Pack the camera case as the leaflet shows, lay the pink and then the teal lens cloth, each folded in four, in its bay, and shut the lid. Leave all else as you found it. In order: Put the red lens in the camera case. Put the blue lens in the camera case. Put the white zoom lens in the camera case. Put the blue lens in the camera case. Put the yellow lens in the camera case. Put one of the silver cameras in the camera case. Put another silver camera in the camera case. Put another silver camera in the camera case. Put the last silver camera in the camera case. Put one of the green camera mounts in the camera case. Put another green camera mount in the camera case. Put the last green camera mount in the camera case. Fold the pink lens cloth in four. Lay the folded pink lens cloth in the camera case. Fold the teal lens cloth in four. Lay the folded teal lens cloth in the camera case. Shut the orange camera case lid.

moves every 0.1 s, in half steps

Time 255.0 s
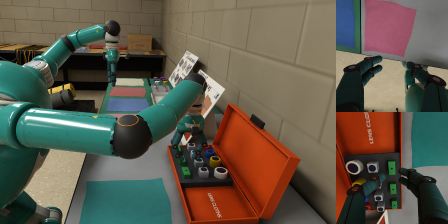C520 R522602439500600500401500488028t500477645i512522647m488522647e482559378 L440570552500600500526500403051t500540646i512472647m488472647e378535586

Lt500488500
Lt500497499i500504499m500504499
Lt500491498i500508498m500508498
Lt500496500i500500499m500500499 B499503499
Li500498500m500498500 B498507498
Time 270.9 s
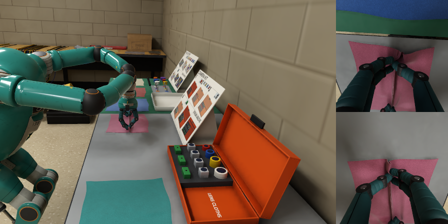C520 R459622542500600500401500486000t500492645i512503647m488505647e436572471 L453622585500600499599500513000t500508645i512497646m488497647e403552639

R503482499 L502482501
R504482500 L502482501
R504484500 L504484501
R502484501 L504484501
R502484501 L504484501
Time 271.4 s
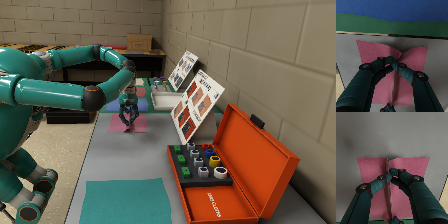C520 R460617542500600500401500486000t500492645i512503647m488504647e437569471 L454617585500600499599500513000t500508645i512497646m488497647e403550639

R503488499 L502488501
R502494501 L500494500
L500498500
R500498500
L500500500
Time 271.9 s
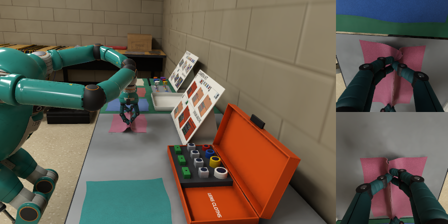C520 R460615542500600500401500486000t500492645i512503647m488504647e437568472 L454616585500600499599500513000t500508645i512497646m488497647e402549639

hold
L500500500
L500498500
R503496499 L502494501
R504490500 L504490501
R506484500 L506484500
R508478501 L508478501
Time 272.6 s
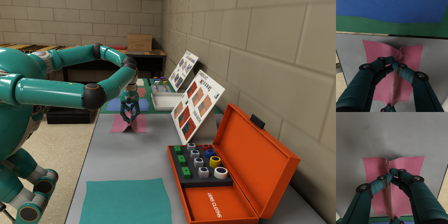C520 R461613542500600500401500487000t500492645i512503647m488504647e437567472 L455614585500600499599500513000t500508645i512497646m488497647e403548638

R508474501 L510474502
R510472502 L510470502
R513468501 L510468502
R513468501 L513468501
R513468501 L514468502
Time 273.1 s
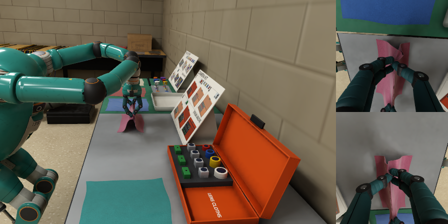C520 R464606542500600500401500487000t500492645i512503647m488504647e437562474 L457606585500600499599500513000t500508645i512497646m488497647e403545637

R514468502 L516470502502500501500
R516472502 L516470502
R520474504 L518472503
R521474502 L520474504
R523476503 L525476503
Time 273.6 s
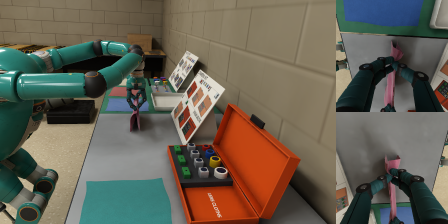C520 R469597543500600500401500486000t500492645i512503647m488504647e437557478 L463597586500600500599500513000t500508645i512497646m488497647e405543633

R525478503 L525478503
R527478502 L526480504
R529480503 L528480505
R529482503 L527482502
R525484503 L525484503
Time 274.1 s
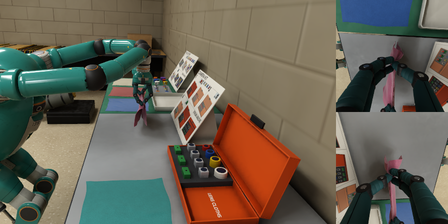C520 R476591544500600500401500486000t500492645i512503647m488504647e435552484 L470591587500600500599500513000t500508645i512497646m488497647e409541628

R518486503 L520486504
R514490502 L516488502
R510494502 L511494500
R508496501 L506496500
hold
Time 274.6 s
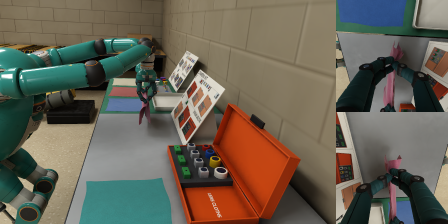C520 R480589544500600500401500486000t500492645i512503647m488504647e434550489 L474589587500600500599500513000t500508645i512497646m488497647e410540625

hold
hold
hold
hold
hold
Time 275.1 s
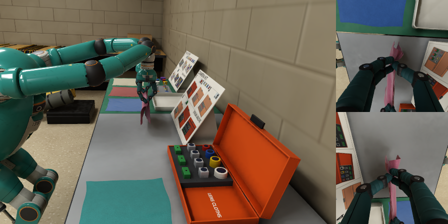C520 R480589544500600500401500486000t500492645i512503647m488504647e434550489 L474589587500600500599500513000t500508645i512497646m488497647e410540625

hold
hold
hold
hold
hold
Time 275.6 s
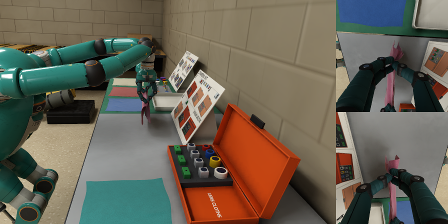C520 R480589544500600500401500486000t500492645i512503647m488504647e434550489 L474589587500600500599500513000t500508645i512497646m488497647e410540625

hold
hold
hold
hold
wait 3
L500502500
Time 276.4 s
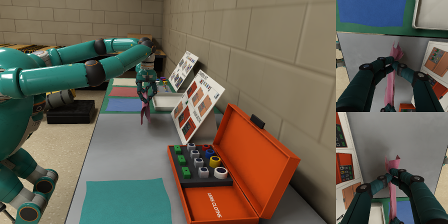C520 R480589544500600500401500486000t500492645i512503647m488504647e434550489 L474589587500600500599500513000t500508645i512497646m488497647e410540625

R498504499 L497504501
R496508500 L496508500
R494510500500502500500 L496510500e496496505
R494512498 L494514500
R493516497 L492516499
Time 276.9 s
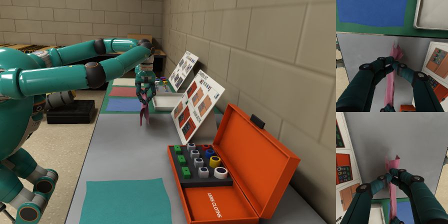C520 R479591544500600500401500487000t500492645i512503647m488504647e435551487 L473591587500600500599500513000t500508645i512497646m488497647e410540626

R490520498 L490520498
R487522499 L487522499
R486526498e505512483 L485526500
R482526497 L483528500
R478524496501500498500 L480526496501500496500
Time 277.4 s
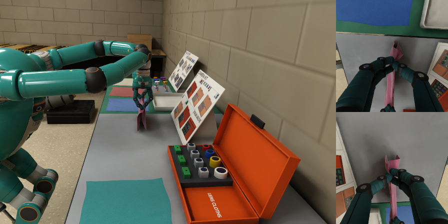C520 R476597544500600500401500487000t500492645i512503647m488504647e436555482 L470597587500600500599500513000t500508645i512497646m488497647e408543629

R475524497500500496500 L475522497500500494500
R474522496500500494500 L473520498500500494500
R471518497500500494500 L473520498500500494500
R472518495500500494500 L471520497500500494500
R472518495500500494500 L469518496500500496500
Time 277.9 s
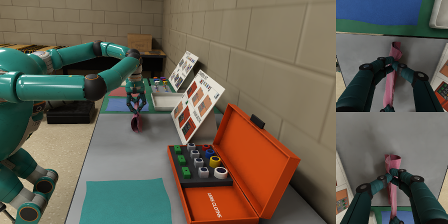C520 R469602543506600500401506487000t500492645i512503647m488504647e437560475 L463603586506600501599494513000t500508645i512497646m488497647e404544636

R472518495502500494500 L471518497500500494500
R472518495502500494500 L471518497500500494500
R470520494500500496500 L471518497502500494500
R469518496500500496500 L471518497502500494500
R471518497500500494500 L471520497500500494500
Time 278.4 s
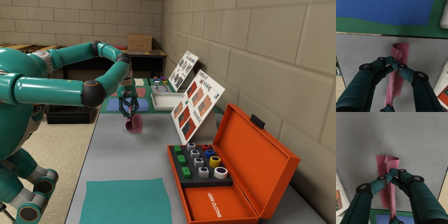C520 R460608542512599501402512487000t500492645i512503647m488504647e437564469 L454609585512599502598487513000t500508645i512497646m488497647e399545641

R472518495500500494500 L471518497500500494500
R472520495500500494500 L469518496500500496500
R472520495 L471520497500500496500
R472520495500500496500 L471520497500500494500e487498512
R472520495500500494500 L471520497502500494500
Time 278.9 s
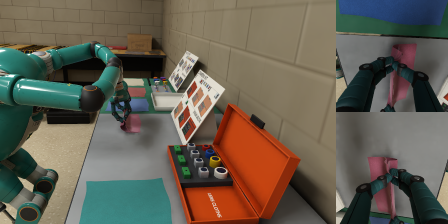C520 R452614541518598502402518487000t500492645i512503647m488504647e437568466 L446614584518598502597482513000t500508645i512497646m488497647e396546645

R471520497500500494500 L473518498502500494500
R472518495502500494500 L473520498500500496500
R474518496501500496500 L473520498500500496500
R478516496500500496500e499502497 L475516497501500496500
R482514497 L481514499501500496500
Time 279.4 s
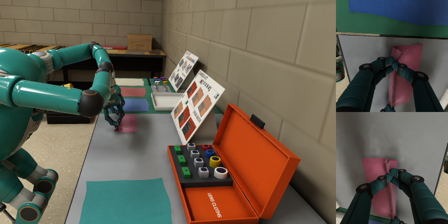C520 R445619540523597503404523487000t500493645i512503647m488504647e436571464 L439619583523597503596477512000t500508645i512497646m488497647e394548647

R484510498501500498500 L486512498500500496500
R486510498501500498500 L487510499
R490508498499500497500 L489506500501500498500
R493506497 L492504499
R496504499501500498500 L494504500
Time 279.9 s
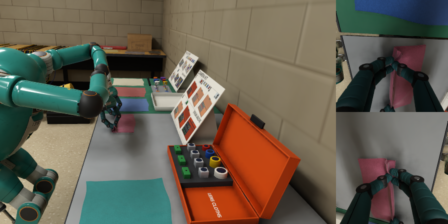C520 R441621540525597503404525487000t500493645i512503647m488504647e436572464 L436621583526597504596474512000t500508645i512497646m488497647e393549648

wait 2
R500500500
hold
Rt500521488 Lt500480489i500514492
Rt500514492i500491494m500490494 Lt500487493i500508495m500509494
R500498500t500500497i500504498m500503498 Lt500500498i500495499m500495498
Rt500490500i500514500m500512500 Lt500510501i500487501m500486500
Rt500487501i500515501m500514501 Lt500512501i500486501m500485500
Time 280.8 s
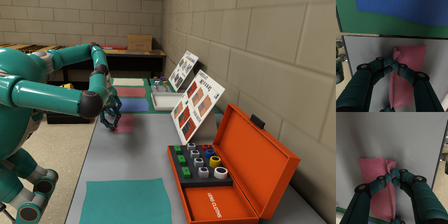C520 R441621540526597503404526487000t500491644i512507645m488508645e436572464 L435622583526597504596474512000t500509644i512492645m488493645e393549648

Rt500488502i500513501m500512501 Lt500512501i500488501m500487501
R500500500t500495501i500506501m500506501 Lt500505500i500494500m500494500
Ri500501500m500501500 Lt500501500i500498500
L500498500
Lm500501500
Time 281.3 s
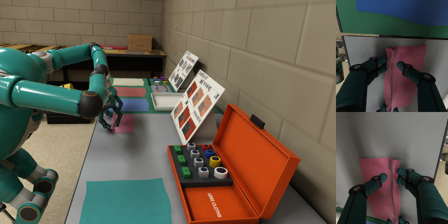C520 R441621539526597503404526487021t500481646i512518647m488518647e436572464 L435622583526597504596474512021t500519645i512481646m488481646e393549648

R500498500 L500498500
L500498500
R500498500 L500498500
R500498500 L500498500
hold
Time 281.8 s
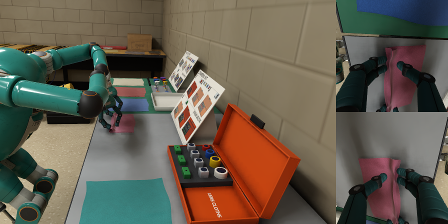C520 R441621539526597503404526487020t500481646i512518647m488518647e436572464 L435621583526597504596474512020t500519645i512481646m488482646e393549648

hold
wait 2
R500494500t500492500i500508500m500508500 L500498500t500508500i500493500m500492500
R500488500t500488500i500512500m500512500 L500496500
R500484500 L500492500
R500478500 L500490500i500497500
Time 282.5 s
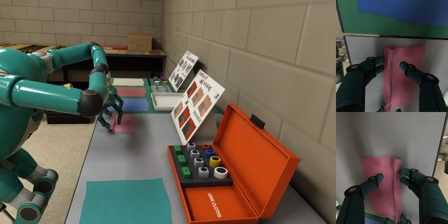C520 R441619540526597504404526487036t500473646i512526647m488526647e436570464 L435620583526597504596474512032t500526645i512476646m488476646e392548648

R500472500 L500488500
R502466501 L500486500
R501466503500504500500 L501482498
R501470503499508502500e502468505 L500478500
R502480505500514504500e502462505 L499476502
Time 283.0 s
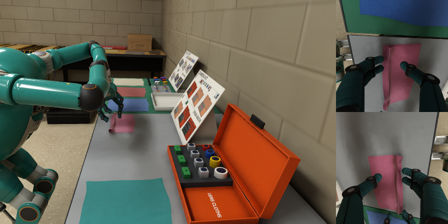C520 R441610540525597503404526490044t500469646i512530647m488530647e437564465 L435616583526597504596474512036t500527645i512474646m488474646e392546648

R505486509502520505500e501474513 L499474504
R504492510503526508500 L499474508
R504494512503528508500 L497476514499500502500
R506494511501526507500 L494478519499500504500
R506494511501526507500 L496480522500500504500
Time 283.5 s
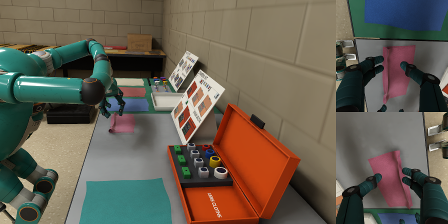C520 R443607542519598500403519513044t500469646i512530647m488530647e437561469 L434609585525597503596475512036t500527645i512474646m488474646e388543650

R506494511504528506500e500486511 L494480526500500504500
R504494510504528506500e499472513 L493482527500500506500
R504494510501528507500e499480513 L493482527500498506500
R506496513501526507500 L494482526498498506500
R506496511503526508500 L493482527498500506500
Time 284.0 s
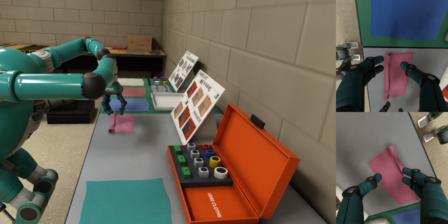C520 R444606546512599498409512539044t500469646i512530647m488530647e437558473 L432604593519598502597480513036t500527645i512474646m488474646e381541654

R506492511503528508500 L495482528500500504500
R504494510501528507500 L495482528500500504500
R504494510502526505500 L493482527500500506500
R506494511504526506500 L493484527500500506500
R506494511503528508500 L494482526500500504500
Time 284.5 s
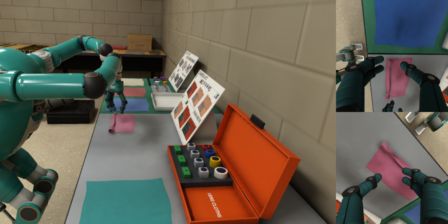C520 R445604549505600499422505562044t500469646i512530647m488530647e437558476 L430599601514599502598486513036t500527645i512474646m488474646e375539657

R504496510501528507500 L494482526500500504500
R506496513501526507500 L493482527500500506500
R507500516502528505500 L495482528
R507504516502528501500 L493482527499500504500
R508506518501528498500 L493482527500500506500
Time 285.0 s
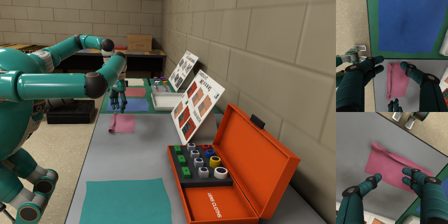C520 R447604552500600500441500581044t500469646i512530647m488530647e436559480 L428594608510599501599490513036t500527645i512474646m488474646e369538659

R508506518498528499500 L493482527500500506500
R508506518498528499500 L493482527500500506500
R508506518500528500500 L493482527
R508506518500526500500e496496516 L494484526500500504500
R507506516500524500500 L496486522500500506500
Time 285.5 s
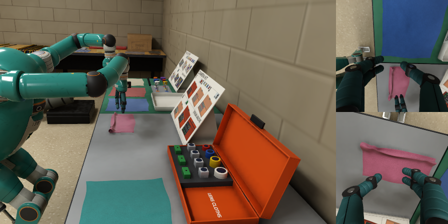C520 R449605558499600499464500593044t500469646i512530647m488530647e435559485 L427589616505600501599495513036t500527645i512474646m488474646e365538660

R507506516501522498500 L496486522
R506506513501520498500 L496488520499500504500
R504502512500516500500 L496490516
R504502510500514500500 L497492512501500503500
R504502506500512500500 L498492510
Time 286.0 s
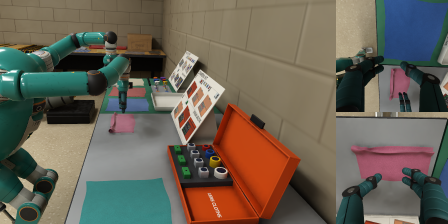C520 R450606561500600500482500598044t500469646i512530647m488530647e435559489 L425585621502600500599498513036t500527645i512474646m488474646e363537661

R502502505500508500500 L499494508499500502500
R500502504500506500500 L499496508
R501500503500504500500
R502500501 L499498502
hold
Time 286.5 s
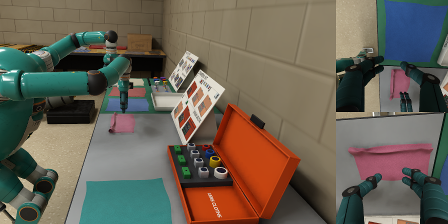C520 R451607562500600500487500599044t500469646i512530647m488530647e434559490 L425584622501600500599499513036t500527645i512474646m488474646e362537661

L500500500
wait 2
R498504499
R497510501
R497518501
R495524502
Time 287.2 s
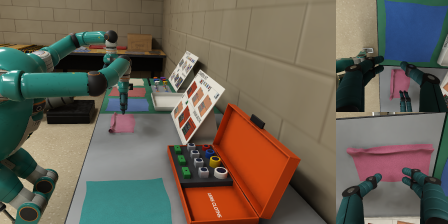C520 R451609562500600500487500599044t500469646i512530647m488530647e434560490 L425584622501600500599499513036t500527645i512474646m488474646e362537661

R493528501501500498500
R493528501
R496526500
R497528501
R499530502
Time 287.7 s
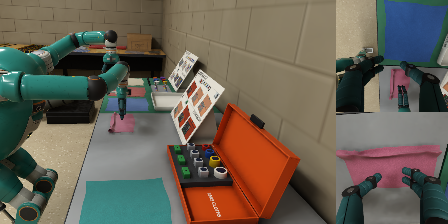C520 R449617563500600500487500599044t500469646i512530647m488530647e434565490 L425584622501600500599499513036t500527645i512474646m488474646e362537661

R500526500
R500520500
R500512500
R500506500
hold
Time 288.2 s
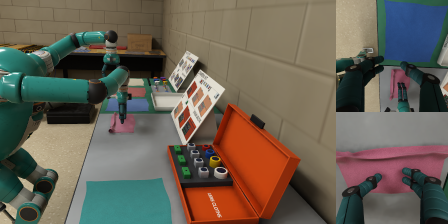C520 R449621563500600500487500599044t500469646i512530647m488530647e434568490 L425584622501600500599499513036t500527645i512474646m488474646e362537661

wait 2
R500500500
R500504500
R500506500
R500508500
R500508500
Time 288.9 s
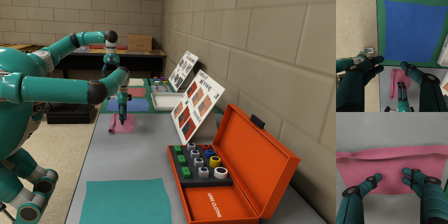C520 R449623563501600500487500599044t500469646i512530647m488530647e434568489 L425584622501600500599499513036t500527645i512474646m488474646e362537661

R499508502
R500508500
R500510500
hold
hold
Rt500501500m500501500
R499508497
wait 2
Rt500505500i500497501m500497501
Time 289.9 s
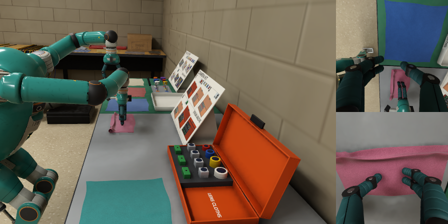C520 R449623563501600500487500599044t500469646i512530646m488530646e434569489 L425584622501600500599499513036t500527645i512474646m488474646e362537661

Ri500496500m500496500
R500508500t500505500i500495500
Rt500505500i500495500m500495500
Rt500505500i500495500
Rt500505500i500495500m500496500
